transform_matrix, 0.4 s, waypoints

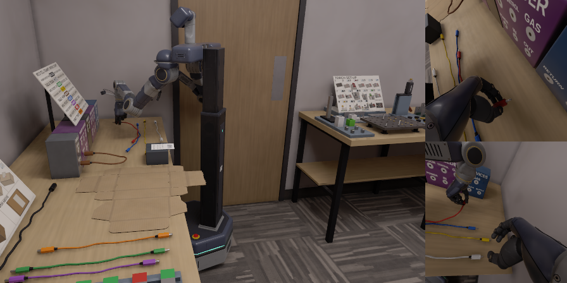R 378 -198 174, -3 21 -98, 99 17 0, 28, tips 15 25 124, 24 69 125, 6 68 125, -10 40 66, -21 39 59. L 527 38 57, 29 -31 -90, 51 -75 42, 9, tips 14 -34 125, 24 -57 125, 6 -59 125, -10 -43 56, -22 -42 51. Base. Camera -662 1744 667, 28 -89 -35, -95 -31 2
right matrix: -0.166 0.986 -0.033 0.378 0.963 0.169 0.210 -0.198 0.213 0.003 -0.977 0.174; gripper: 0.028; thumb: 0.015 0.025 0.124; index: 0.024 0.069 0.125; middle: 0.006 0.068 0.125; ring: -0.010 0.040 0.066; little: -0.021 0.039 0.059
left matrix: 0.808 0.511 0.294 0.527 0.586 -0.748 -0.311 0.038 0.061 0.424 -0.904 0.057; gripper: 0.009; thumb: 0.014 -0.034 0.125; index: 0.024 -0.057 0.125; middle: 0.006 -0.059 0.125; ring: -0.010 -0.043 0.056; little: -0.022 -0.042 0.051
base: 0.000 0.000 0.000

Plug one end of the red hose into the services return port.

right matrix: -0.166 0.986 -0.033 0.379 0.963 0.169 0.209 -0.198 0.212 0.002 -0.977 0.174; gripper: 0.029; index: 0.024 0.070 0.126; middle: 0.006 0.069 0.125; little: -0.021 0.039 0.058
left matrix: 0.798 0.520 0.304 0.571 0.599 -0.741 -0.303 0.068 0.068 0.424 -0.903 0.057; gripper: 0.000; thumb: 0.017 -0.056 0.117; index: 0.022 -0.047 0.122; middle: 0.005 -0.049 0.121
